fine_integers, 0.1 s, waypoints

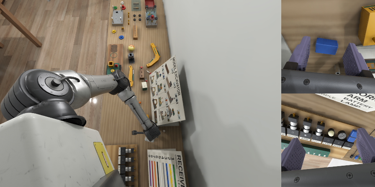R 60 -239 210, -2 -1 -100, 2 -100 1, 94. L 265 63 50, 0 0 -100, 67 74 0, 61. Base. Head 61 69. Camera 187 49 936, 18 31 -93, 87 -49 0
5964,-23946,21034,31314,243,-240,9400,26477,6260,4996,11246,29287,3,6123,0,0,0,10578,12015

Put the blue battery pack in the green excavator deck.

5954,-23949,21077,31328,253,-219,9400,27458,5373,2461,11236,29281,7,6123,4,3,0,10554,12012
